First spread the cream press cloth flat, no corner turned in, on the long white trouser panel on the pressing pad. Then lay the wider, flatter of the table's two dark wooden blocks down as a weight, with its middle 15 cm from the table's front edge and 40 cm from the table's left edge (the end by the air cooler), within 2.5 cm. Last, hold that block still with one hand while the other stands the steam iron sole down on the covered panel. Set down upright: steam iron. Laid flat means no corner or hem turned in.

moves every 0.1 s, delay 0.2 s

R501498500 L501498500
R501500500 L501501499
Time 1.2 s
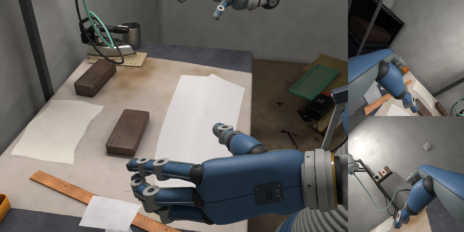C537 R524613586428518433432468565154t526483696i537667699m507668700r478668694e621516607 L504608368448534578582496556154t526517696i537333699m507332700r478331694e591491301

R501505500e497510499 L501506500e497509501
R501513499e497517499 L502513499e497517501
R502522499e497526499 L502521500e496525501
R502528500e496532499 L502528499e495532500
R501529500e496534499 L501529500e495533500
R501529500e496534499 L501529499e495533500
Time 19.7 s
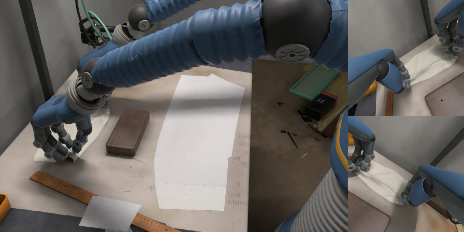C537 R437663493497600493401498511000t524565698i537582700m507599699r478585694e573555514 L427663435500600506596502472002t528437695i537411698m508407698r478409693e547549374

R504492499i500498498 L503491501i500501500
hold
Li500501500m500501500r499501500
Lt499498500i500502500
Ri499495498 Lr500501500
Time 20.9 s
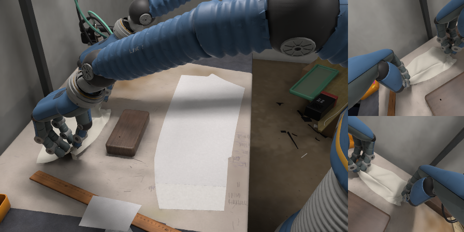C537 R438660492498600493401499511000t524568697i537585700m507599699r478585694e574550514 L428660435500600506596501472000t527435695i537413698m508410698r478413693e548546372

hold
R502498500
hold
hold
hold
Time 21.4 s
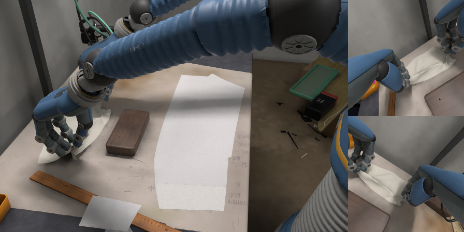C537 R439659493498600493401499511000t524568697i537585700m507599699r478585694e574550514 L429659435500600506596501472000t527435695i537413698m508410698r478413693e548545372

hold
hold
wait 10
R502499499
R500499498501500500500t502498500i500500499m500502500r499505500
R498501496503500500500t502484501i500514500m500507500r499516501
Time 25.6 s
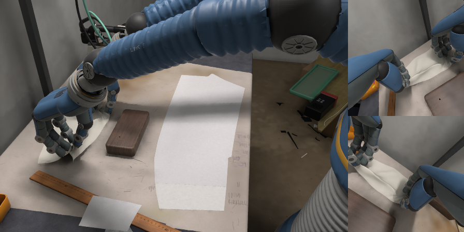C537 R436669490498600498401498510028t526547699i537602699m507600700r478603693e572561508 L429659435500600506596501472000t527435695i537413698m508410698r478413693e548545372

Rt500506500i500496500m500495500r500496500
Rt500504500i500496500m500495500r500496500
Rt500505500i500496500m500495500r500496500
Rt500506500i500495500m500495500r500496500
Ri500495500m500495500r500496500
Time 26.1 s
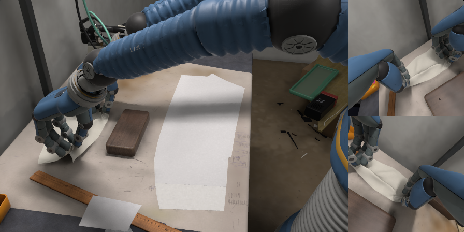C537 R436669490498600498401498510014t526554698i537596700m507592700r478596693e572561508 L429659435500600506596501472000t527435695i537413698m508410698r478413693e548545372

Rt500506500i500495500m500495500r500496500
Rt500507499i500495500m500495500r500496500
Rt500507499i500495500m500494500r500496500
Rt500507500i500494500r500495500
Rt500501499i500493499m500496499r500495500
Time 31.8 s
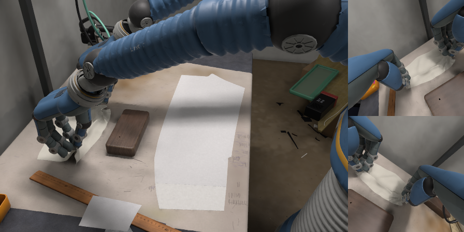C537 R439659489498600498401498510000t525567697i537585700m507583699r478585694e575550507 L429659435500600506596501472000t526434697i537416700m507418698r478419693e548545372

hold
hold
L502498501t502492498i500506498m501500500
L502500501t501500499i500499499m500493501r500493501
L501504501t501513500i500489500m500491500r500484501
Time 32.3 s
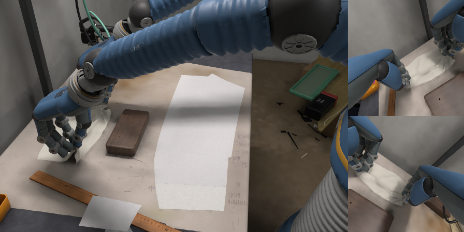C537 R439659489498600498401498510000t525567697i537585700m507583699r478585694e575550507 L429659435500600506596501472000t526434697i537416700m507418698r478419693e548545372

L501509501499500500500t500520501i500482500m500480501r500477501
L501513500i500483501r500484500
L501515500499500501500i500491500
L501512500i500497500
L501509501499500501500
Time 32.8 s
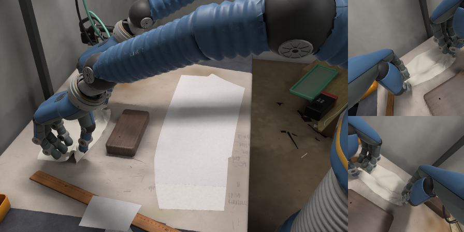C537 R439659489498600498401498511000t525567697i537585700m507583699r478585694e575550507 L429663435501600505596501472029t526453698i537398700m507398700r478396694e548547373

hold
L502501501
hold
L502498501
hold
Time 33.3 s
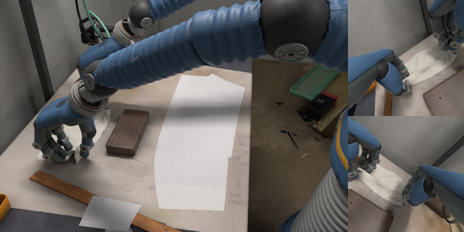C537 R439659489498600498401498510000t525567697i537585700m507583699r478585694e575549507 L428667434500600504596501472032t526454698i537397700m507396700r478396694e547549375

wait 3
L501500499t500497500i500502500m500502500r500503500
L501502497t500494500i500505500m500505500r500506500
L501502497t500494500i500505500m500505500r500506500
Lt500495500i500505500m500505500r500506500
L502498500500500501500t500495500i500505500m500505500r500506500
Lt500495500i500506500m500505500r500506500
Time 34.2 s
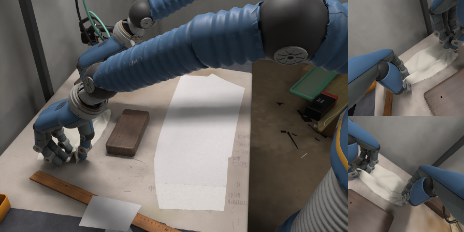C537 R439659489498600498401498511000t525567697i537585700m507583699r478585694e575550507 L428668433500600504596501472021t526448698i537401700m507401700r478402694e547551374

L502497501t500495500i500506500m500505500r500506499
Lt500495500i500506500m500505500r500506499
Lt500495500i500506500m500505500r500506500
Lt500495500i500506500m500505500r500505500
Lt500495500i500507500m500505500r500505500
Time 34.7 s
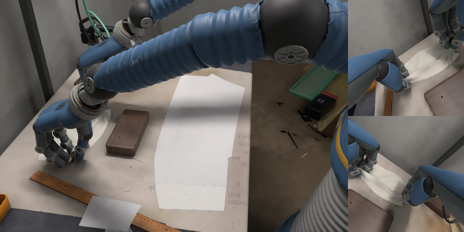C537 R439659489498600498401498510000t525567697i537585700m507583699r478585694e575549507 L428668433500600504596501472005t526441698i537410700m507409700r478411693e547550374

Lt500495500i500507500m500506500r500505500
Lt500494500i500507499m500506500
Lt500496498i500505498m500501499
Lt500490497i499508498m500502499
Lt501486496i499508497m500502499
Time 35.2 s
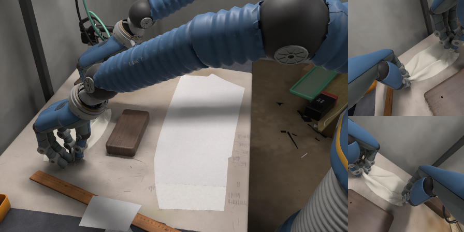C537 R439659489498600498401498510000t525567697i537585700m507583699r478585694e575550507 L428668433500600504596502472000t526439700i537415701m507417700r478419694e547550374

Lt501483496i499508497m500503499
hold
hold
L503495501
L503491501
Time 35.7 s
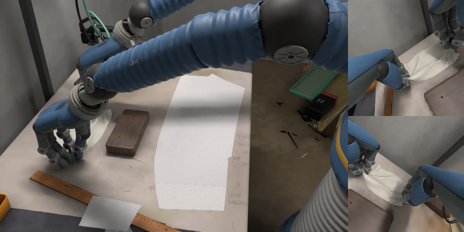C537 R439659489498600498401498510000t525567697i537585700m507583699r478585694e575550507 L428668433500600504596501472000t526437699i537414701m507418699r478419694e547550374

L504484502
L505477503
L505473503
L505470503
L505471503
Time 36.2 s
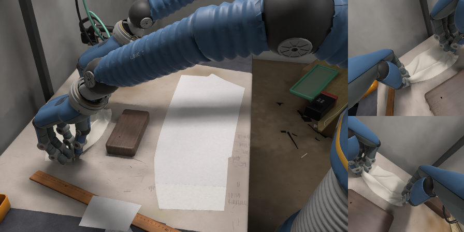C537 R439659489498600498401498510000t525567697i537585700m507583699r478585694e575550507 L428663434499600504596502472000t526437699i537414701m507418699r478419694e547547374

L505473503e499502499
L505477503e498505499
L504483503e497509499
hold
L503494502
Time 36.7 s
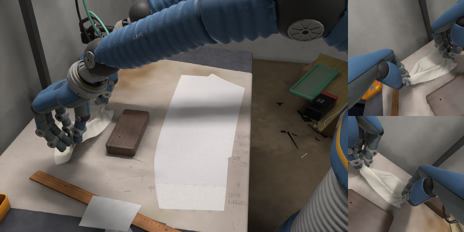C537 R439659489498600498401498510000t525567697i537585700m507583699r478585694e575550508 L429653434499600504596502472000t526437699i537414701m507418699r478419694e550540373

hold
hold
hold
L502498501
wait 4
R502498499t502506498i500495498 L502494501
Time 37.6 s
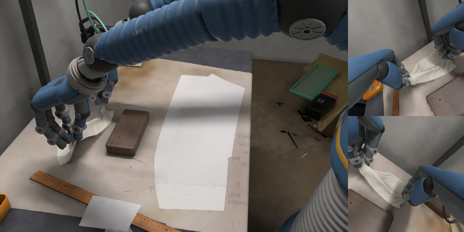C537 R439659489498600498401498510000t525567697i537585700m507583699r478585694e575550507 L430652435500600504596501472000t526437699i537414701m507418699r478419694e550540372

R502497496t502497500i500503500m500507501r499508501 L502490501
R502497492t501479501i500517501m500519501r499521501 L502482501
R501496489t502472501i500523501m500526501r500528501 L503476501
R501496487t500472500i500524500m500517499r501519499 L503471501
R501495487i500516500m500515500r501512499 L502470501
R501496489i500508499 L502475502
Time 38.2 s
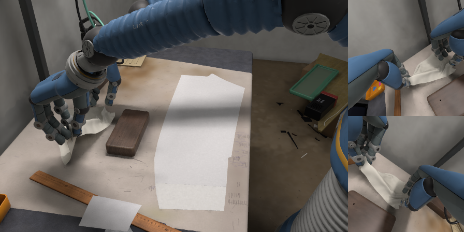C537 R439659486498600498401498511034t527545698i537604700m507605700r478609695e575550506 L430647435499600504596502472000t526437699i537414701m507418699r478419694e551538372

R502497492t500498500 L502482501
L502489502
R502498499
hold
hold
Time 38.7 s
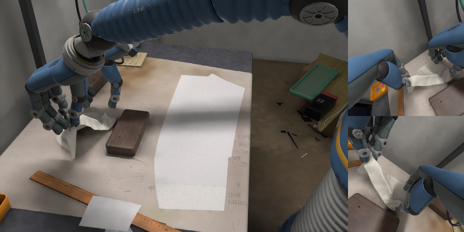C537 R438658482498600499401498511056t526534698i537616699m507616700r478617694e575551503 L430639435499600504596502472000t526437699i537414701m507418699r478419694e553534371

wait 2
R502499497
R501499492
R499501485
R498502480 L502498500
R498504478
R498506479
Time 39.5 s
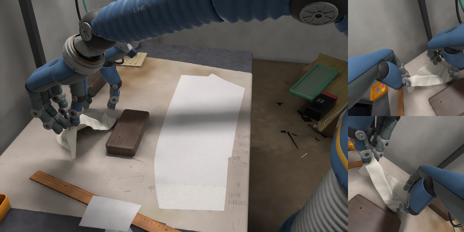C537 R438658480498600498401498511056t526534698i537616699m507616700r478617694e574553502 L430639435500600504596502472000t526437699i537414701m507418699r478419694e553534371

R500510484
R501513489
R502515493
R503515496
R503513498
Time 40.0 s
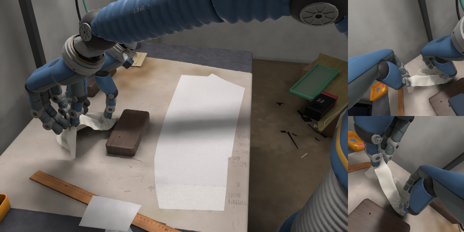C537 R436662472498600499401498511056t526534698i537616699m507616700r478617694e573562498 L430639435500600504596502472000t526437699i537414701m507418699r478419694e553534371

R504510499
R504507500
R504503500
R505501500
hold
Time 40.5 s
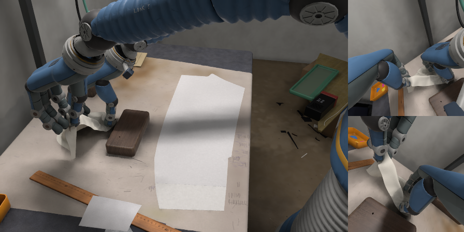C537 R435668471498600499401498510056t526534698i537616699m507616700r478617694e573568497 L430639435500600504596502472000t526437699i537414701m507418699r478419694e553534371

hold
hold
Rt500505500i500496500m500494499r500495500
hold
R504499501i500496500m500495500r500495500
Rt501504500i500496500m500496500r500495500
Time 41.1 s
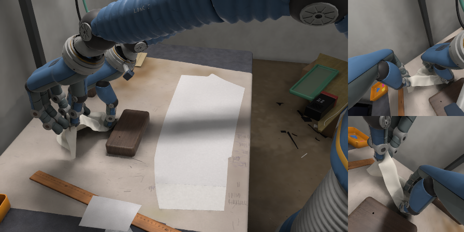C537 R436669471498600499401498510054t526534698i537615699m507615700r478616694e573568496 L430639435500600504596502472000t526437699i537414701m507418699r478419694e553534371

Rt501504500i500496500m500496500r500495500
Ri500496500m500495500r500495500
Rt500504500i500496500m500496500r500495500
Rt500505500i500496500m500496500r500495500
Rt500505500i500496500m500495500r500495500
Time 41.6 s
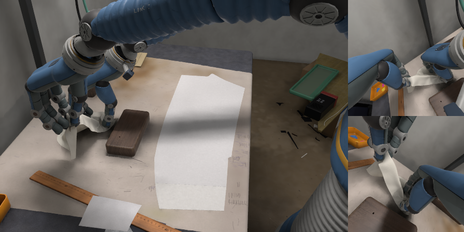C537 R436669471498600498401498510041t526539698i537607699m507605699r478606694e573569497 L430639435500600504596502472000t526437699i537414701m507418699r478419694e553534371

Rt500505500i500496500r500495500
Rt500505500i500496500m500495500r500495500
Rt500506500i500496500m500495500r500495500
Rt500506500i500496500m500495500r500495500
Rt500506499i500496500m500495500r500495500
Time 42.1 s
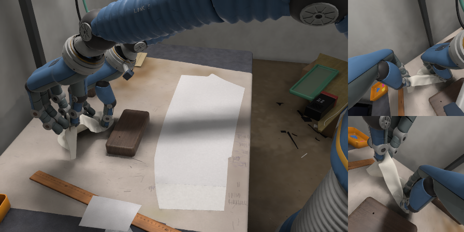C537 R436669471498600498401498511030t526544698i537601699m507599699r478599694e573569497 L430639435500600504596502472000t526437699i537414701m507418699r478419694e553534371

Rt500507499i500496500m500495500r500495500
Rt500506500i500496500m500495500r500495500
Ri500496500m500495500r500495500
Rt500505500i500496500m500495500r500495500
Rt500506500i500495500m500495500r500495500
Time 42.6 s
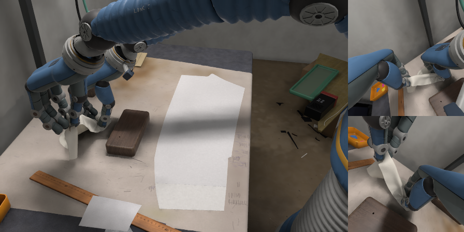C537 R435669471498600498401498511015t526552698i537595700m507591700r478591694e573569497 L430639435500600504596502472000t526437699i537414701m507418699r478419694e553534371

Rt500507500i500495500m500495500r500495500
Rt500507500i500495500m500495500r500495500
Rt500508499i500495500m500495500
Rt500508499i500495500
Rt500503499i500494500
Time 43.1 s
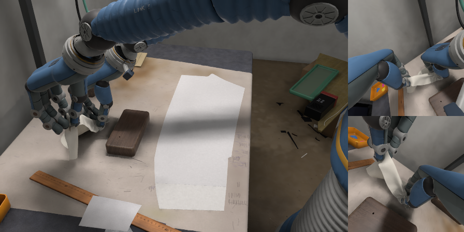C537 R436669471498600498401498511001t526559699i537588700m507584700r478583694e573569497 L430639435500600504596502472000t526437699i537414701m507418699r478419694e553534371

Rt500505499i500496500
Rt500509497i500496498m500497498
Rt501513497i500495497m500496498
Rt501514496i500494497
hold
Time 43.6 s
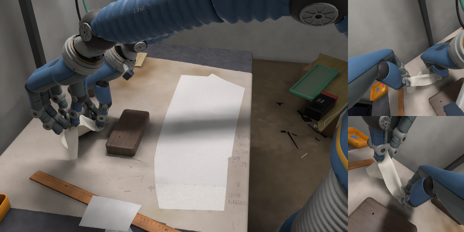C537 R435669471498600498401498511000t526559699i537585701m507582700r478581694e573569496 L430639435500600504596502472000t526437699i537414701m507418699r478419694e553534371

hold
hold
R505498501
R505496502 L502499501
R505492502 L502500501
R506487505 L503503502
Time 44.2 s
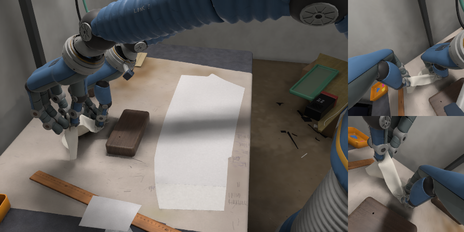C537 R436669471498600498401498510000t527562699i537586701m506581700r478581694e573568497 L430639435500600504596502472000t526437699i537414701m507418699r478419694e553534371

R507480508 L503506502
R508475512 L504508502
R509472514 L504509501
R509472514 L504510501
R509471514 L504511501
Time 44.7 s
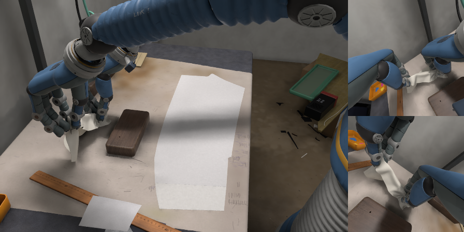C537 R437663474497600498401497511000t527562699i537586701m506581700r478581694e574561497 L430642435500600504596501472000t526437699i537414701m507418699r478419694e552534371

R509472514 L504511501
R509472514 L503511501
R508476512 L503508501
R507481509 L503506501
R505488506 L503503501
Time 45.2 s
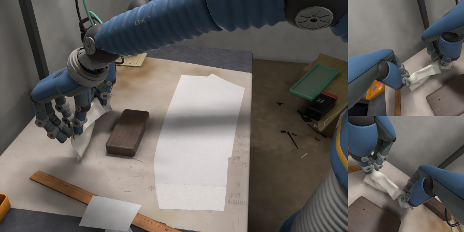C537 R439652480497600498401497511000t527562699i537586701m506581700r478581694e576548501 L431647435500600504596501472000t526437699i537414701m507418699r478419694e552536372

hold
hold
hold
hold
hold
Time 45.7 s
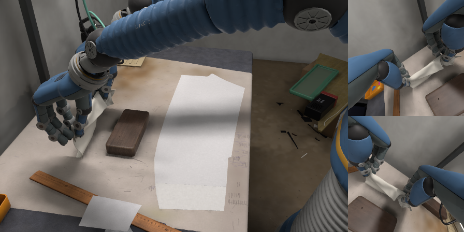C537 R440649481498600498401498511000t527562699i537586701m506581700r478581694e577544503 L431649435500600504596501472000t526437699i537414701m507418699r478419694e551536373

hold
R507497500 L507498500e495511499
R513498499 L513498499e498505498
R524497497 L524498498e504492497
R536498495 L535497497e509481499
R548497494 L548497496e515470503
R557497494 L556497494e520464509
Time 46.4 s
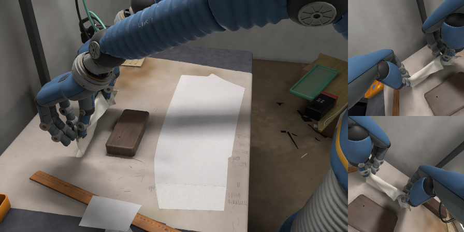C537 R443649481497600498401498510000t527562699i537586701m506581700r478581694e579539502 L434649434499600504596502472000t526437699i537414701m507418699r478419694e553533372

R562498493 L562498493e523462517
R563499493 L563499494e525463524
R563500492 L564500494e527466531
R561501492e523476482 L562502495e527472534
R553502492e517482491 L554503495
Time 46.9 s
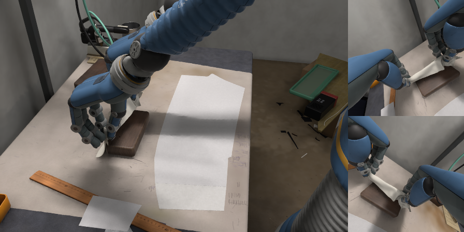C537 R465648478495600498401495510000t527562699i537586701m506581700r478581694e592519492 L456648432497600506596504472000t526437699i537414701m507418699r478419694e565512379

R543502493e510487500 L544504497
R535503494e505491508 L536505498
R530504495e502493512 L532506498e507497513
R527504495e500494514 L529506498e506499513
R525503496e498494515 L527505499e504500512
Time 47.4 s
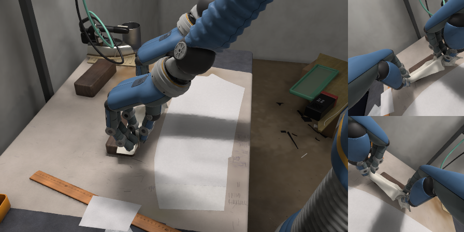C537 R486649476495600498401495511000t527562699i538586701m506581700r478581694e603509482 L477648429497600505596504472000t526437699i537414701m507418699r478419694e579500397

R526505494501499498500e497496516 L525505499
R527508495501499498500e495496519 L524505498
R531512494e494496524 L527506497499500498500
R535512493e490492542 L534508496
R539509493499500499500e486490564 L540509495499500498500
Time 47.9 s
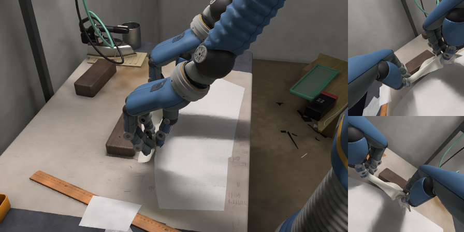C537 R496650475497600498401497511000t527562699i538587701m506581700r478581694e607505481 L487651428499600505596503472000t526437699i537414701m507418699r478419694e584498407

R542509497498500497500e487494562 L542510496498500497500
R544511498497500495500e488500554 L543510496498500496500
R543511497498500494500e491502541 L542510494498500496500e503497497
R542511496498500494500e495501526 L542510493499500495500e501496494
R542510496499500494500e498500513 L542510494499500495500e499495489
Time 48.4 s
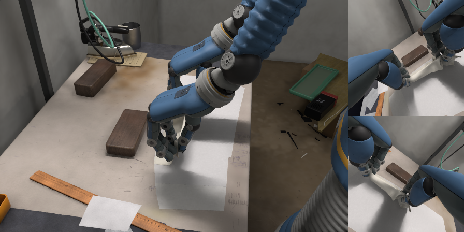C537 R512654472498600500401498510000t527562699i538586701m506581700r478581694e605500501 L503655426501600503596500473000t526437699i537414701m507418699r478419694e591497417

R540510496499500495500e500499506 L540509495e499495488
R536508497499500495500e500500503 L536508496499501496500
R530507498e500500501 L529506497e496497487
R521504500e499501500 L521504498499501497500e494498486
R513503501500500497500e498501499 L514502499
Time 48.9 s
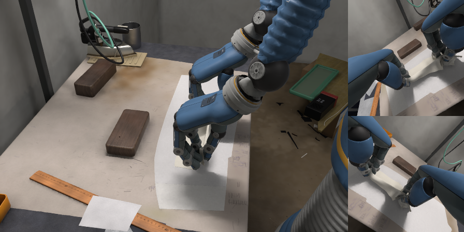C537 R528659469504600498401504510000t527562699i538586701m506581700r478581694e605499509 L519659423505600502596496473000t526437699i537414701m507418699r478419694e595495417

R508501501e498502498 L508500500500500498500
R504500500e498502498
Re498502498
hold
hold
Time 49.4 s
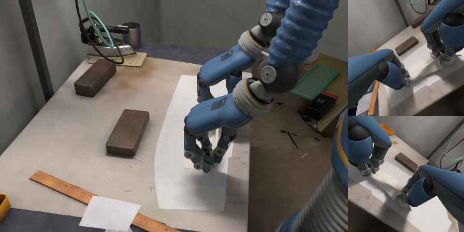C537 R534660469507600498401507510000t527562699i538586701m506581700r478581694e605499509 L525661422507600502596493472000t526437699i537414701m507418699r478419694e595494415

hold
hold
R501499501 L500499501
R501499502 L500499500
hold
L501499500
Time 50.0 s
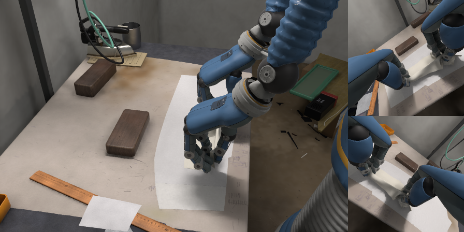C537 R534660469507600498401507510000t527562699i538586701m506581700r478581694e605499509 L525661422508600502596493472000t526437699i537414701m507418699r478419694e595493414

R501499501
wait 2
R501501500500500501500 L501500501
R501503501 L501502501500500501500
R501506501500500502500 L500506501500499502500e492510510
R501509501500501503500 L500509500500499503500e491513513
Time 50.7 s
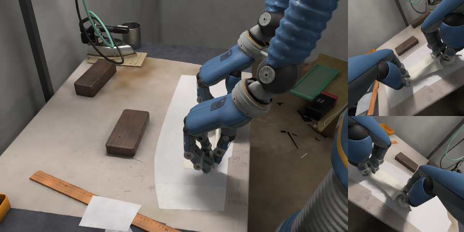C537 R534661469507600498401507510000t527562699i538586701m506581700r478581694e605499509 L525661422508600502596493472000t526437699i537414701m507418699r478419694e594494414

R501511501500501504500 L500511501500499504500e489515515
R501511501500501505500 L500511501500499504500e489516515
R500511501500501504500 L500511501500499505500e489516513
R500511501500501504500 L500511500500499504500e489516511
R501509501 L501509500500500504500e489513506
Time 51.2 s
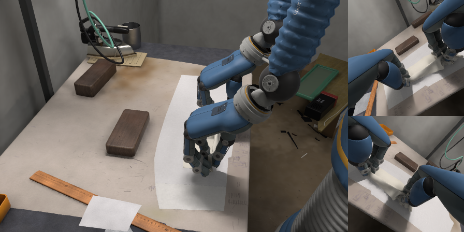C537 R533665469503600499401503511000t527562699i538586701m506581700r478581694e601503512 L524665422504600502596497473000t526437699i537414701m507418699r478419694e592498419

R501506501500500502500 L500506500e489509502
R501503501 Le491506499
hold
hold
hold
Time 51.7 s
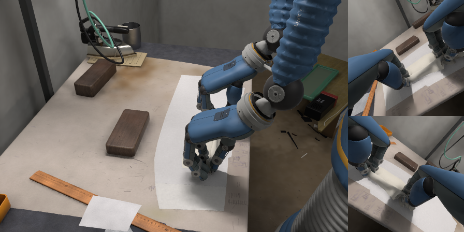C537 R533668469498600499401499512000t527562699i538587701m506581700r478581694e597507514 L523668422499600503596502474000t526437699i537414701m507418699r478419694e589501422

hold
R497499501t500508497i499496498m501501499r499504500 L499501502497499500500t501491497i500507498m500498500r500496501e499504506
R494499501t499490500i500513501m500516501r500512500 L496500503495499501500t501510499i500489500m500483501r500488501e501505510
R491500502t499471500i500529500m500534502r500529502 L493500505t500531500i500472500m500471501r500471501e499505507
R490499502t499464500i500533500m500539502r501533501 L491499505t502530500i500467499m500468500r501466501e495503499
R489499502t500473499i499528498m501529498r500522499 L490498504t500527499i500473498m500481499r501478499e492502491
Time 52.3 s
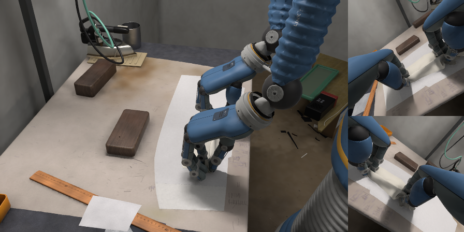C537 R532669469499600499401499512000t527562698i537589700m507586700r478586694e597508514 L522668422498600500597502474000t526437698i537413701m507413700r478414694e590502423

R490499501t500488499i499516498m501520497r500513498 L490498503t500513499i500480497m500486499r500487498e490502488
R492499501i500505500m501511498r500509499 L492498502i500492499r500492499e490501487
R494498501i500499501m500500501 L495498502i500499500e490501488
Rm499495501r500503500 L498498502i500503501r500497500
Rt501507500i500501500m499501501
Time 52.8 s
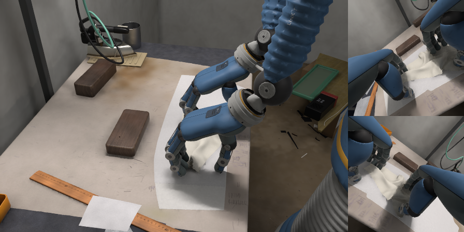C537 R527669470499600499401499512078t526525698i537626699m508630698r478623694e596508513 L518669423498600498597501474073t526474698i537373699m507376699r478377694e588502420

Rt501511500i500499500m500503500
Rt501512499i500497500m500502500
Rr500499500
Rt500503500m500498500r500498500
Rr500497500
